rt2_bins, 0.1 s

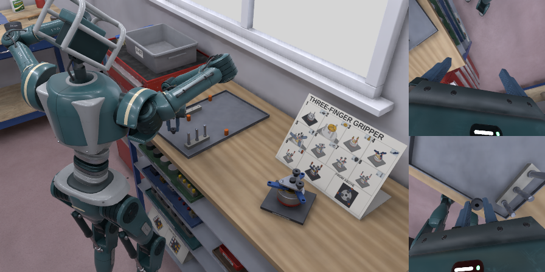R 354 -132 77, 1 2 -100, 37 -93 -1, 27. L 330 248 297, 0 0 -100, -42 91 0, 110. Base. Camera -762 -862 1023, 71 37 -60, 45 -89 -1

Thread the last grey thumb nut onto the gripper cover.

0 128 128 130 128 128 128 216 128 128 128 128 128 128 0 128 128 128
